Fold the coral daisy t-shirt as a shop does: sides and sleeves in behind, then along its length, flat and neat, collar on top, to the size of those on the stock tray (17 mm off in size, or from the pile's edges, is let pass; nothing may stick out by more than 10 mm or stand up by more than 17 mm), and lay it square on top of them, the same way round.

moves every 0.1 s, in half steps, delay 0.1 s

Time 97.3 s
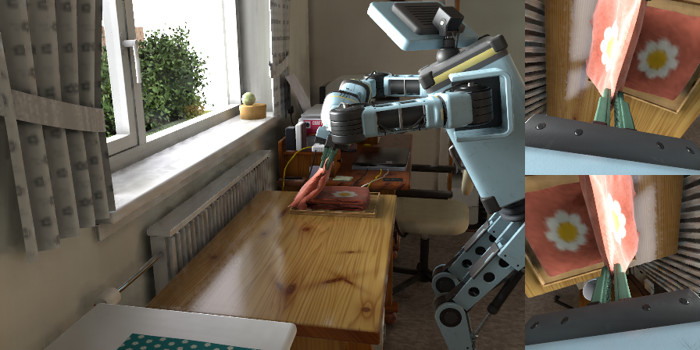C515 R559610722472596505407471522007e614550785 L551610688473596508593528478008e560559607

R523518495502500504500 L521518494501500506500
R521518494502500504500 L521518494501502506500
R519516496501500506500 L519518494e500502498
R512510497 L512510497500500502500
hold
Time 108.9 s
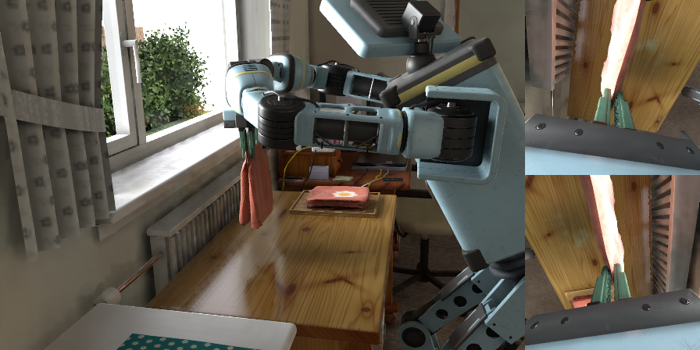C515 R499577629500600498403500523007e559534677 L491577595502600502597499477008e512542524

B502506500
hold
hold
hold
hold
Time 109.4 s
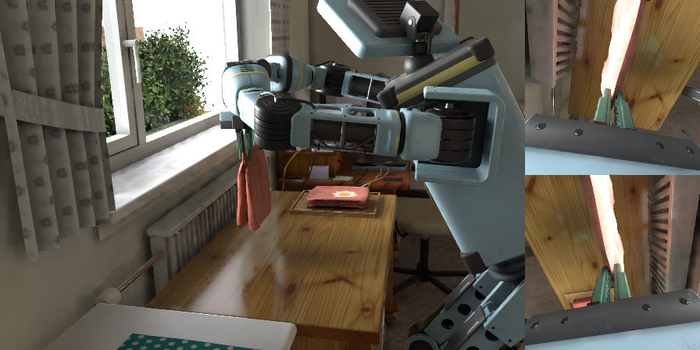C515 R497577626500600498403500523007e557534674 L489577593502600502597499477008e511542521

hold
hold
hold
hold
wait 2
L500500498500500502500
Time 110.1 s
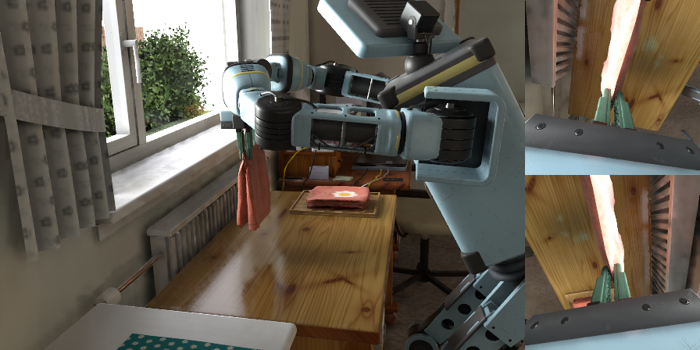C515 R498577627500600498403500523007e557534674 L489577593502600502597499477008e511542521

R500502500 L502500498500498502500e501486492
R498502498500496500500 L504500497500496502500e501482488
R498502496500492500500 L509502495500492500500e499490492
R497504494500490500500 L511504493500490500500e500496486
R497504494500488500500 L511504489500488500500e497502488
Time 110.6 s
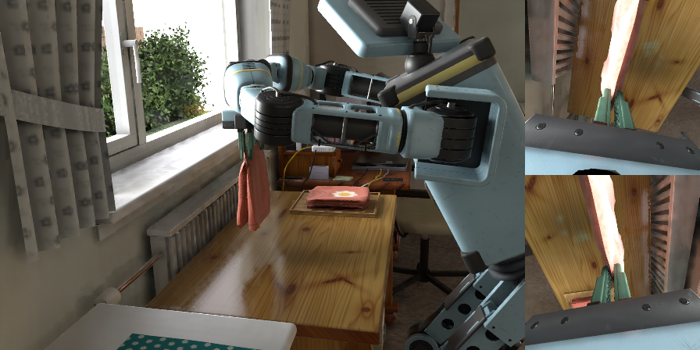C515 R497577626500600498402500520007e557534674 L490577592500600502598500480008e511539519

R495500493500484500500 L513500490500484500500e500500486
R497508492500482500500 L517508490500482498500
R493502491500480502500 L517502490500482498500
R495510489500480500500 L522510486498480498500
R493504487500478500500 L522504486500476500500
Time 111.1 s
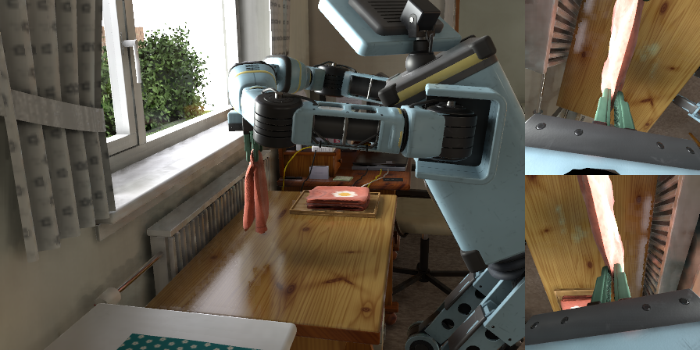C515 R496578624500600498400500505007e556535672 L494578589500600502600500494008e510540515

R494504485500476500500 L524506489500476500500
R494506485500474500500 L524506487500474498500
R494508483500472500500 L524506489500474498500
R494508481500472500500 L525508489500472500500
R492508481500472500500 L525508489500472500500
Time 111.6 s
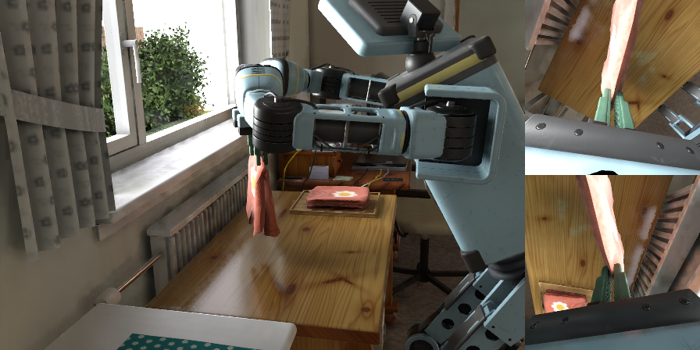C515 R494580620500600498402500482007e554536669 L500580586500600502599500517007e510542511

R492508479500472500500 L527508489500470500500
R493506477500470500500 L527508489500470500500e500496486
R493506477500470500500e488504478 L527508489500470498500
R495508475500468500500e490500479 L527506491498470498500
R495504473500468500500 L527504493500470500500
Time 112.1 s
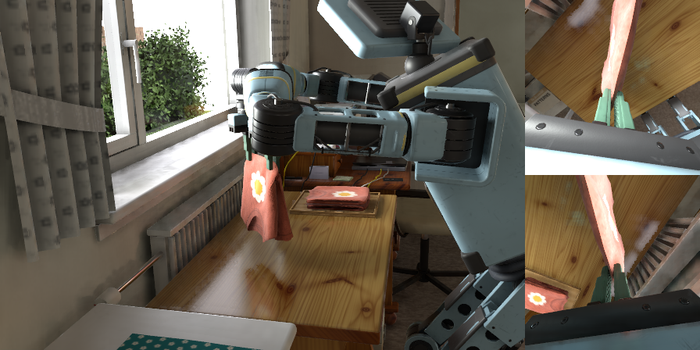C515 R492582614501600498410500457007e551538663 L508582583499600502590500544007e510542507

R495508473500470500500 L525508495500470500500
R495512473500470500500 L523512493500468498500
R495508471500470502500 L523508495500470500500
R497506471500470500500 L523506497500470500500
R497506471500472500500 L522506499500470500500
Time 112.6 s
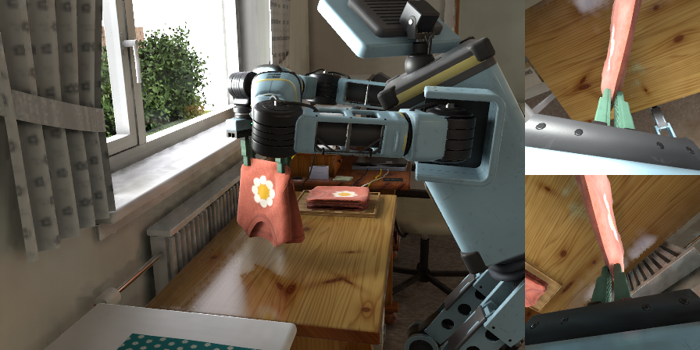C515 R491584607501600499426500433007e548539657 L514584581499600501574500567007e510542505

R497508471500472500500 L521508496500472500500
R499508472500472500500 L521508496500474500500
R501506474500474500500 L518506498500474498500
R501506474500476500500 L516506500500476498500
R501506476500478500500e496496481 L514506500500476500500
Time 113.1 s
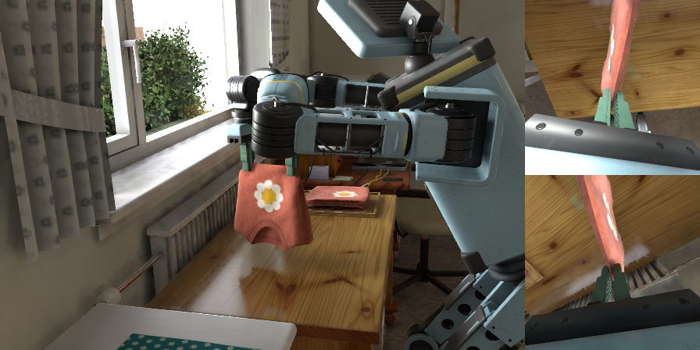C515 R491586600502600499446500416006e546540651 L520586580498600501554500584007e510543505

R501506476500478500500 L514506500500478500500
R501504478500480502500 L512504501500480500500
R502506480500482500500 L510504501500482500500
R502504482500484500500 L508504501500484500500
R502502484500486500500 L508504501500486500500
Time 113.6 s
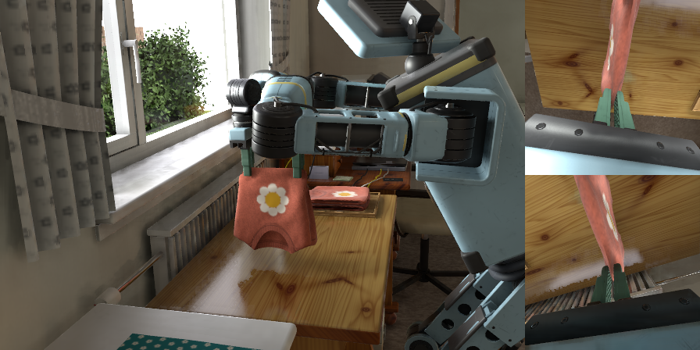C515 R491588593502600500463500407006e545540646 L523587581498600501537500593007e510543506

R501502488500488500500 L506504501500488500500
R501502490500490500500 L504502500500492500500
R501502494500494500500 L504502498500494500500
R500502496500496500500 L504502500
R500510502 L502508502
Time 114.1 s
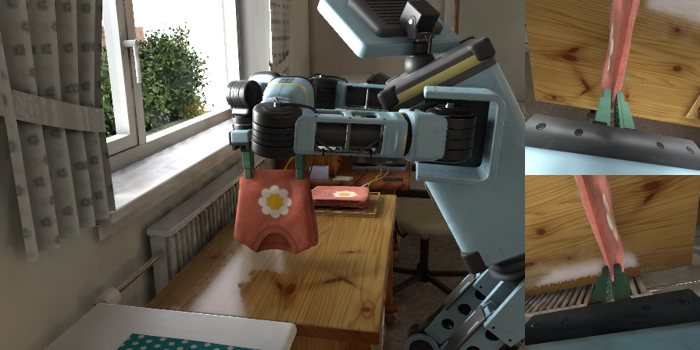C515 R491588590502600500473500404006e545541644 L525588581498600501528500596007e510543506

R501516506 L501516506
R501520508 L501522508e499504506
R501522508 L501522508
R503522506 L503520506500498500500
R503518508 L503520508
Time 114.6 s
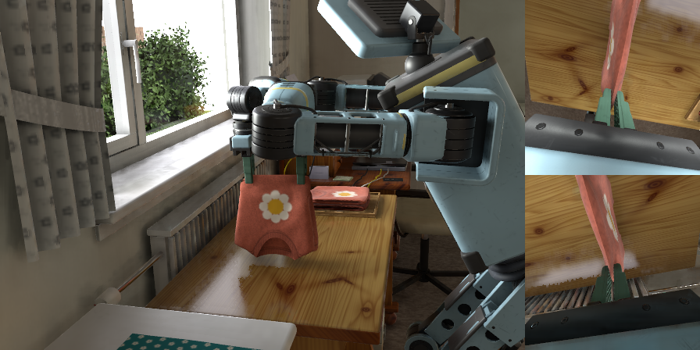C515 R491592592502600500473500404006e545543645 L525592582498600501527500596007e510545507

R504514515 L505514513
R504510521 L506510519
R506508521 L505508523
R506508521 L505508523
R505508523e507498525 L507508523
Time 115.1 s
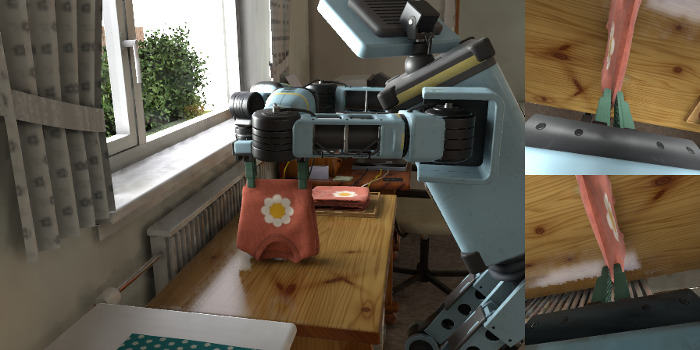C515 R493596595502600500473500404006e546546650 L526596586498600500526500596007e510547512

R505508523 L507508523
R505506523 L505508523
R506508521 L506506521
R504506515 L505504513
R502502504
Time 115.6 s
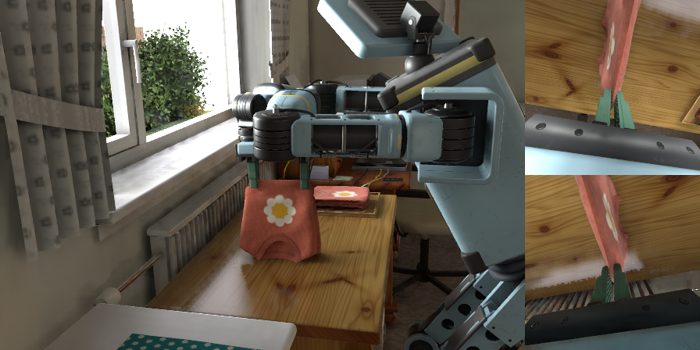C515 R494598601502600500473500404006e547546656 L528598592498600500526500596007e510548518

hold
hold
hold
hold
hold
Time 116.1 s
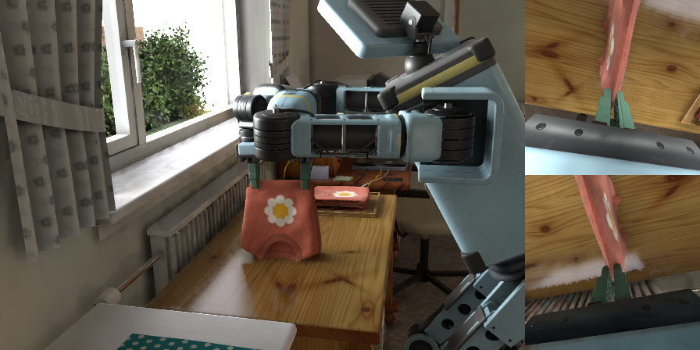C515 R494599602502600500473500404006e547546657 L528599593498600500526500596007e510548518

hold
hold
hold
hold
hold
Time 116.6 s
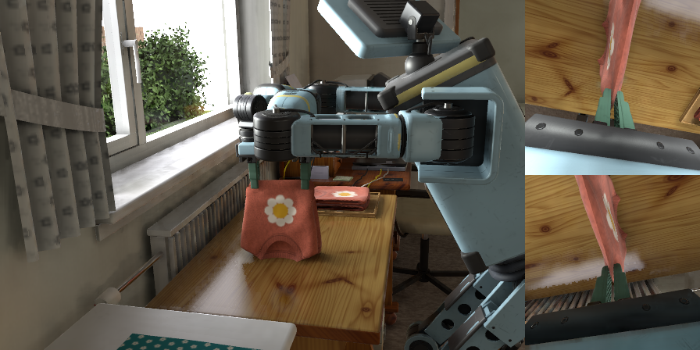C515 R494599602502600500473500404006e547546657 L528599593498600500526500596007e510548518

hold
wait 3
R498502496 L498502496
R499504492 L499506492
R499506490 L499508490
R499506492 L497506490
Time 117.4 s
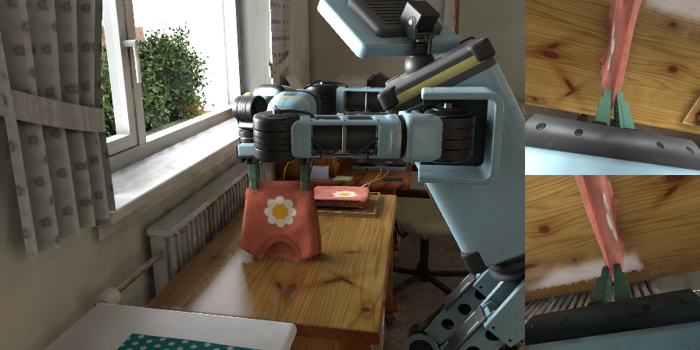C515 R494599601502600500473500404006e547547656 L528599592498600501526500596007e510548517

R497506492498498500500 L497506490
R497508490 L499506490
R501510488 L501508490
R503510488 L503510488500500498500
R506510487 L506512487
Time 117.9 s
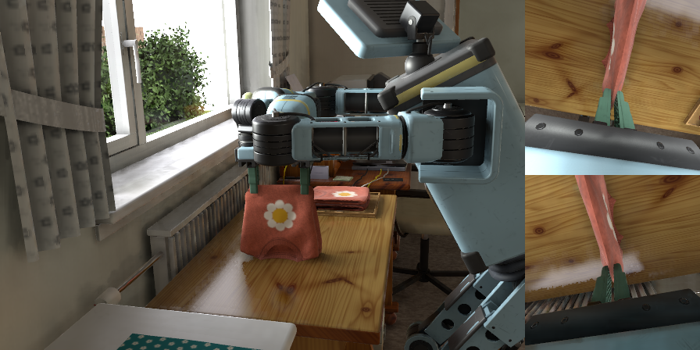C515 R494601598502600499474500403006e547548654 L528601589498600501526500596007e510550515

R506512487 L506512487
R504512486 L504510486
R504512486 L503510488
R504512486 L503512488
R505512489 L506512487
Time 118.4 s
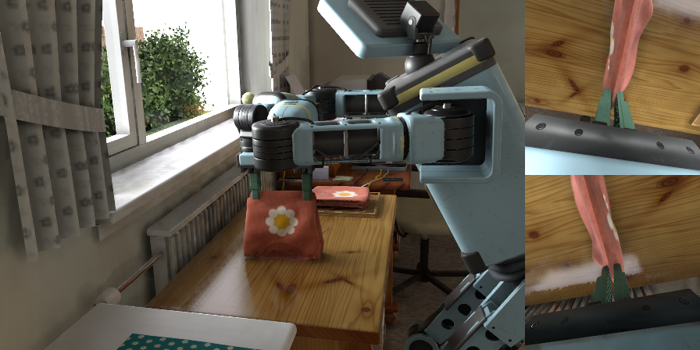C515 R495604595502600499474500403006e546550652 L529604585499600501527500596007e509552511

R507512491 L505512489
R507512493 L507512493
R507512493 L509512495
R509512493 L509512493
R509512495 L507512493
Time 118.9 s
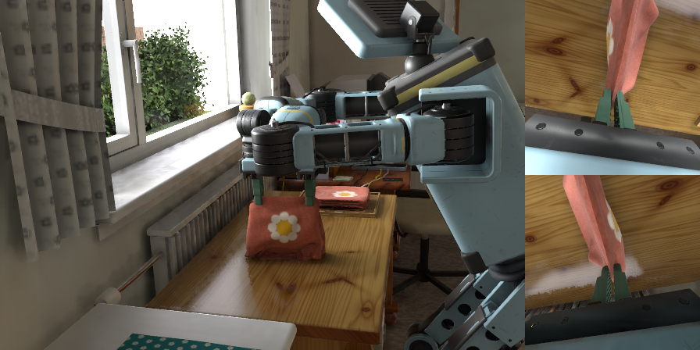C515 R497608592502600499474500403006e546552651 L531608583499600501527500596007e510554509

R507510495 L507510495
R504506497 L504506497e500496500
hold
hold
L500500500
